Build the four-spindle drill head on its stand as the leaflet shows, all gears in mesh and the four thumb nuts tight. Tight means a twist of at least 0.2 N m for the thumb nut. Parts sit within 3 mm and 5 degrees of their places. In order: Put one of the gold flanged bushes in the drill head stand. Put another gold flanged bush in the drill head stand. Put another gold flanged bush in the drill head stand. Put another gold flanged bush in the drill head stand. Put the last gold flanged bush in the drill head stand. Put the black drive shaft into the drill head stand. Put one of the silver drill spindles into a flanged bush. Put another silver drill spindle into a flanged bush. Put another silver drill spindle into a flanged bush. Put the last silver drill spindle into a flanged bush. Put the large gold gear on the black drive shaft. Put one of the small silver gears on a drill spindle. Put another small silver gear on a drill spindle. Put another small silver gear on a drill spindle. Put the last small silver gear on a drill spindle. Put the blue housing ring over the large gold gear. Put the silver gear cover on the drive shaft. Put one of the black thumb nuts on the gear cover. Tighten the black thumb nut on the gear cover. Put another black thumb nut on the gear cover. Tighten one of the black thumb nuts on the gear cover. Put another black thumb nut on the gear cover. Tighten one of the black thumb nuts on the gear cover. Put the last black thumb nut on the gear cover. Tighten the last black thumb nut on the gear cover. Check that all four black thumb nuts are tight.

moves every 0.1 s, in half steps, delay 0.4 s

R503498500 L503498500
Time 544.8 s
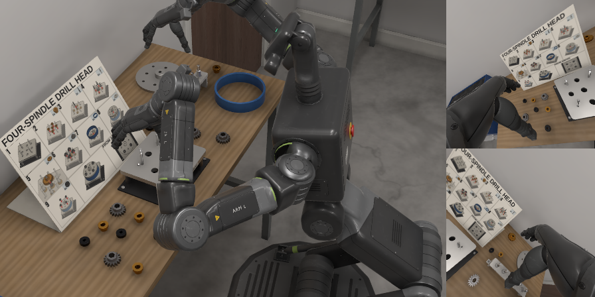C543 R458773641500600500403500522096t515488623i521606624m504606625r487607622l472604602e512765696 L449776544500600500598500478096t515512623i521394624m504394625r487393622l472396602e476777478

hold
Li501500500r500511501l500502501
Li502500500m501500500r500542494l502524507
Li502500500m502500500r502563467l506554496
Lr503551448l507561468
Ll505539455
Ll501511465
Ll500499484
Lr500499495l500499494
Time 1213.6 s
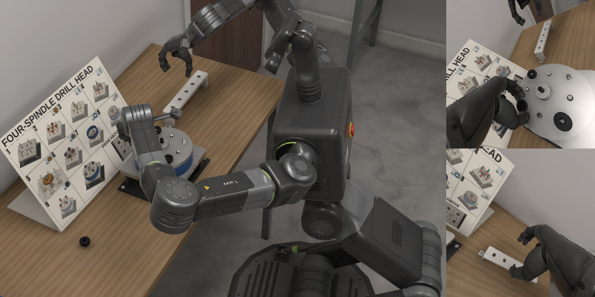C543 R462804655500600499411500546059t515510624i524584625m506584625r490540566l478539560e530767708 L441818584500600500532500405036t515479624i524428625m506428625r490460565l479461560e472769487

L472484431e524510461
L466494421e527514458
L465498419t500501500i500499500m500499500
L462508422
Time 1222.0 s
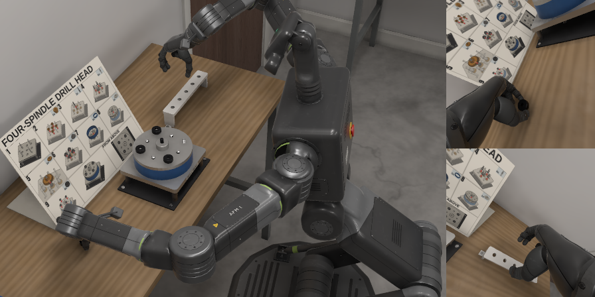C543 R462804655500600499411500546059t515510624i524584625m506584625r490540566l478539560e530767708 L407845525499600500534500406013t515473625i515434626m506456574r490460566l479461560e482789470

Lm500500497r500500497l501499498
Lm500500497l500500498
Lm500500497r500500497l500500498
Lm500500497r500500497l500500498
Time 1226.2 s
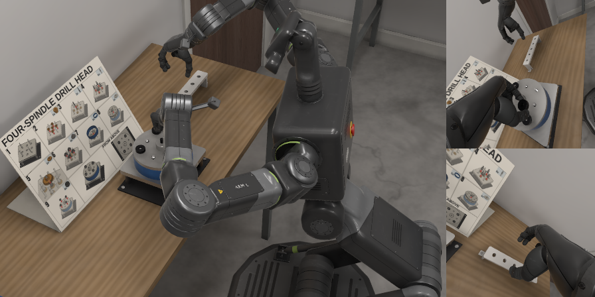C543 R462804655499600499411500546059t515510624i524584625m506584625r490540566l478539560e530767708 L465806583499600500533500406012t515472625i515436625m507455563r490458556l478459551e479762481

L504512499
hold
hold
hold
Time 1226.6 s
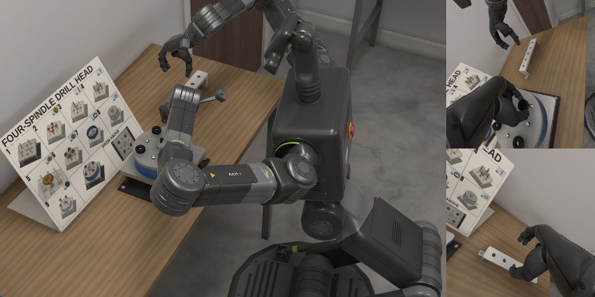C543 R462804655500600499411500546059t515510624i524584625m506584625r490540566l478539560e530767708 L469811593500600500533500406012t515472625i515436625m507455563r490458556l478459551e474759491

hold
L500498497
L499500496
hold
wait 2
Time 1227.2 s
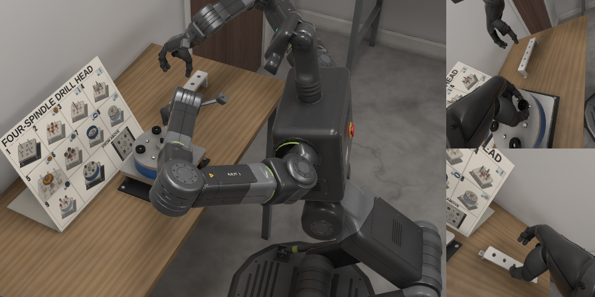C543 R462804655500600499411500546059t515510624i524584625m506584625r490540566l478539560e530767708 L469813593499600500533500406012t515472625i515436625m507455563r490458556l478459551e474760491

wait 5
L503498500
L504500505
L505502506
L504502505
L503502503
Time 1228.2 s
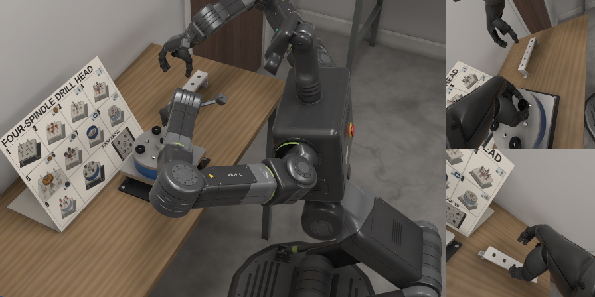C543 R462804655500600499411500546059t515510624i524584625m506584625r490540566l478539560e530767708 L469813593499600500533500406012t515472625i515436625m507455563r490458556l478459551e474760491

hold
L503502500
L502502499
L502502499
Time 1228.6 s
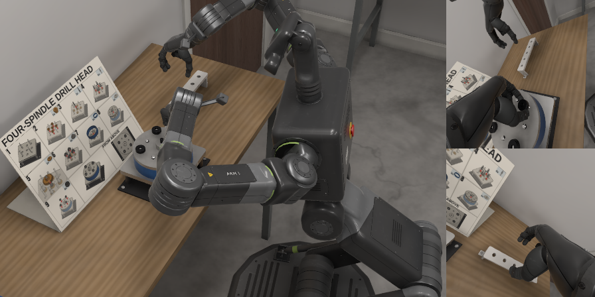C543 R462804655500600499411500546059t515510624i524584625m506584625r490540566l478539560e530767708 L469814594499600500533500406012t515472625i515436625m507455563r490458556l478459551e473760492

L502502499t502488497i501509498r500499500
L502502499
L502502499
hold
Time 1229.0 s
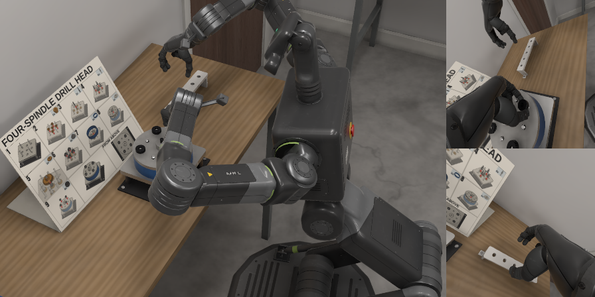C543 R462804655500600499411500546059t515510624i524584625m506584625r490540566l478539560e530767708 L469814595500600500533500406012t515472625i515436625m507455563r490458556l478459551e473760492

L503500500
L503500500
L503502500
L502502499
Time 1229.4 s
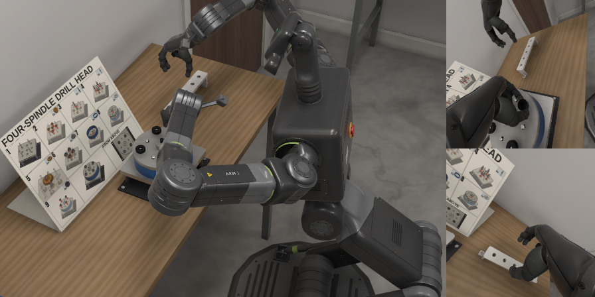C543 R462804655500600499411500546059t515510624i524584625m506584625r490540566l478539560e530767708 L469815594499600500533500406012t516472625i515435626m507455563r490457556l478459551e473760492

L502502499
L503496500
hold
hold
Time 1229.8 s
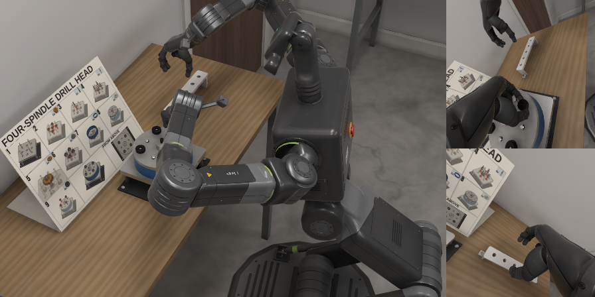C543 R462804655500600499411500546059t515510624i524584625m506584625r490540566l478539560e530767708 L469816594499600500533500406012t516472625i515435626m507455563r490457556l478459551e473761493

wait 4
Lt501489497i502511497
hold
hold
hold
L500498500
hold
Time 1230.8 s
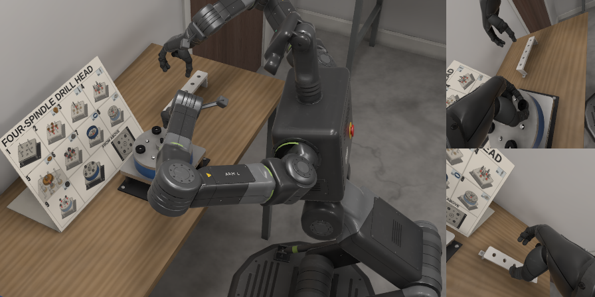C543 R462804655500600499411500546059t515510624i524584625m506584625r490540566l478539560e530767708 L469816594500600500533500406012t516472625i515435626m507455563r490457556l478459551e472761492

L500502500
hold
hold
L502498499
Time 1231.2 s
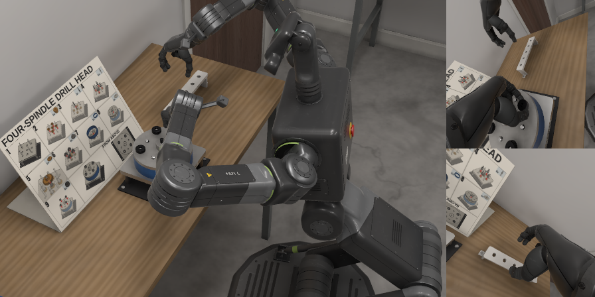C543 R462804655499600499411500546059t515510624i524584625m506584625r490540566l478539560e530767708 L469816595499600500533501406012t515472624i516435626m507455563r490457556l478459551e472761493

Lt501492498i501508498m500500501
Lt500501500i500499500m500500502r500500501l500500501
Lt500505500i500495500r500501502l500501502
Lm500500503r500501503
Lt501503500i499497500l501501502
Lt502501500m500500502r500500502l501500502
Lm500500502
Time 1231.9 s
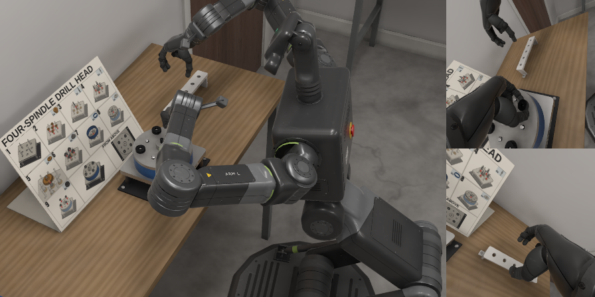C543 R462804655500600499411500546059t515510624i524584625m506584625r490540566l478539560e530767708 L469816595499600500533500406014t515474625i516435626m507455564r490457557l478459552e472761493

Lt501497500i500503500r500500501
Lt500492499i501508499r500500501l500500501
Lt500487498i501513498m500500501
Lt498488498i502512498r500500501
Lt498490498
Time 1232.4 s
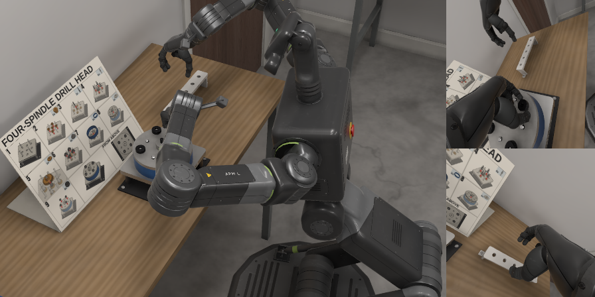C543 R462804655500600499411500546059t515510624i524584625m506584625r490540566l478539560e530767708 L469816595499600500533500406019t517477624i515431626m507455567r490458560l479459555e472761493

Lt497490498i503511497m500500501
Lt497489498i504511497l500500501
Lt496488498i504511497
Lt496487498i504512497r500500501
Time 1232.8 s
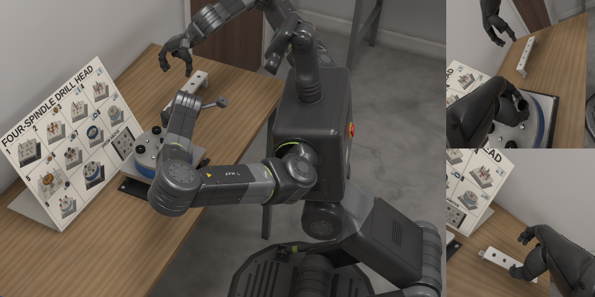C543 R462804655500600499411500546059t515510624i524584625m506584625r490540566l478539560e530767708 L469816595499600500533500406012t516472624i515436626m507455568r490458561l478460556e472761492

Lt497486498i504512497
Lt498485498i503513497
Lt500485498
Lt496496500i503502500
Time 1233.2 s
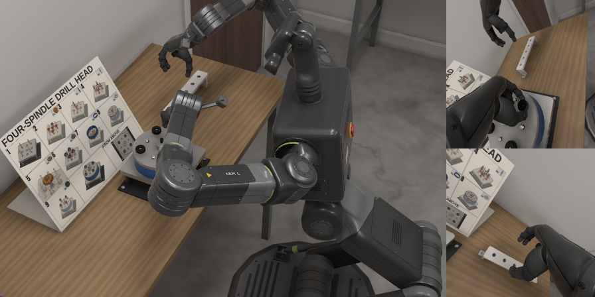C543 R462804655499600499411500546059t515510624i524584625m506584625r490540566l478539560e530767708 L469816595500600500533500406011t510472625i520437626m507455569r490458562l478460556e472761492

Lt496499500i504500500
Lt495501500i505498500
Lt498503500i502497500
Lt505506500i496493500
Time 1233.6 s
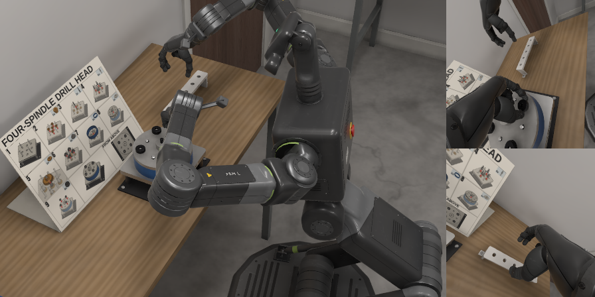C543 R462804655499600499411500546059t515510624i524584625m506584625r490540566l478539560e530767708 L469816594500600500533500406005t503468625i528441626m507455569r490458562l478460556e472761492

Lt513508500i488492500
Lt516507500i484493500
Lt513503499i488498499
Lt507496499i494505499
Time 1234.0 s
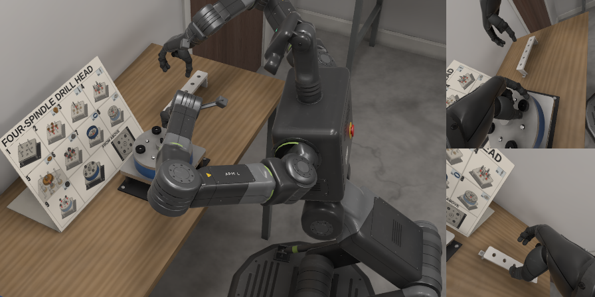C543 R462804655500600499411500546059t515510624i524584625m506584625r490540566l478539560e530767708 L469816595500600500533500406007t498469625i532439626m507455569r490458562l478460556e472761492

Lt503490498i500511498
Lt501487498i502513498
Lt498489498
Lt497489498
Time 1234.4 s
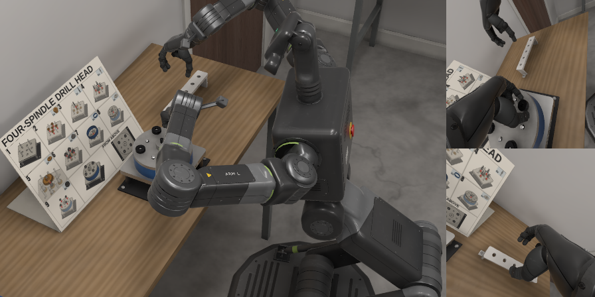C543 R462804655500600499411500546059t515510624i524584625m506584625r490540566l478539560e530767708 L469816595499600500533500406017t515476625i515432625m507455569r490458562l478460556e472761492

Lt496489497i503511497
Lt496488498i505511497
Lt495487498i505512497
Lt496486498i505512497
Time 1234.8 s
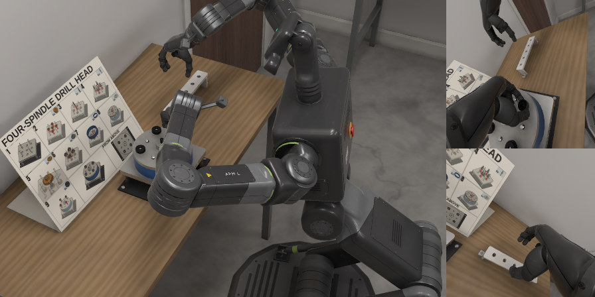C543 R462804655500600499411500546059t515510624i524584625m506584625r490540566l478539560e530767708 L469816595499600500533501406012t516473625i516436626m507455569r490458562l478460556e472761492

Lt497485498i503513497
Lt499485498i502513497
Lt501486498
Lt496498500i503501500
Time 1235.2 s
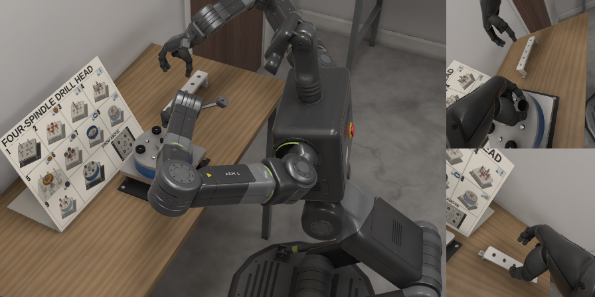C543 R462804655500600499411500546059t515510624i524584625m506584625r490540566l478539560e530767708 L469816595500600500533500406010t509471625i522437626m507455569r490458562l478460556e472761492

Lt495501500i504498500
Lt496502500i503497500
Lt502505500i499494500
Lt510508500i491492500
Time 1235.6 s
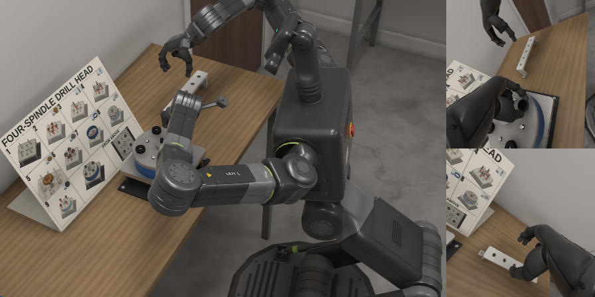C543 R462804655500600499411500546059t515510624i524584625m506584625r490540566l478539560e530767708 L469816594499600500533500406003t502467625i529442626m507455569r490458562l478460556e472761492

Lt516508500i486492500
Lt515506499i486495500
Lt509499499i492502499
Lt504492498i498509498
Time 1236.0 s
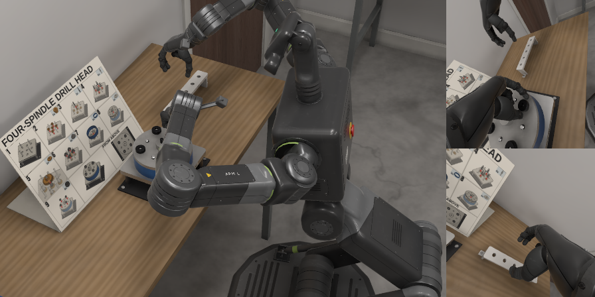C543 R462804655500600499411500546059t515510624i524584625m506584625r490540566l478539560e530767708 L469816595499600500533500406009t500470625i530437626m507455569r490458562l478460556e472761492

Lt501487498i501513498
Lt498488498i501511498
Li502511498
Lt497489498i503511497
